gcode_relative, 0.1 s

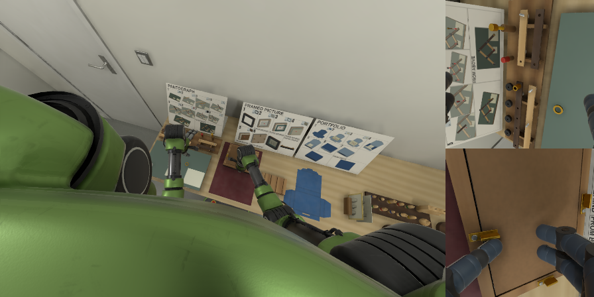R 420 -1 63, 40 0 -92, 92 0 40, 34, tips 0 -26 146, 12 25 147, -12 24 147. L 386 313 210, 53 -1 -85, -85 1 -53, 126, tips 0 75 145, 12 -74 147, -12 -74 147. Base. Camera 87 19 1017, 37 13 -92, 32 -95 0

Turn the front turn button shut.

T1 G91 G1 X-0.3 Y0.4 Z6.2 A0.0 B0.0 C0.0 S33.1
T1 M100 (thumb) 0.0 0.8 -0.9
